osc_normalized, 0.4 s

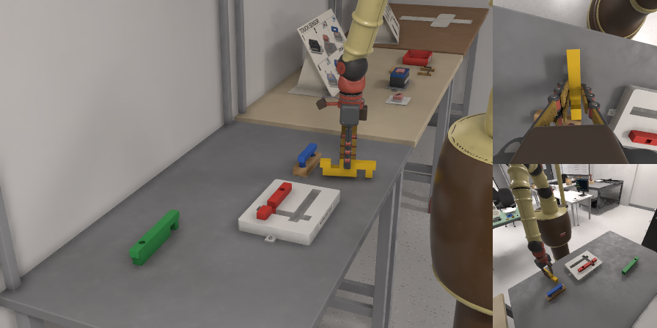R 487 -301 57, 1 0 -100, -25 97 0, 23. Base. Camera 36 1302 811, 39 -82 -42, -91 -42 -3

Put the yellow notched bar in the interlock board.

[-0.005, 0.006, 0.196, 0.000, 0.000, 0.000, 1.00, 0.000, 0.000, 0.000]
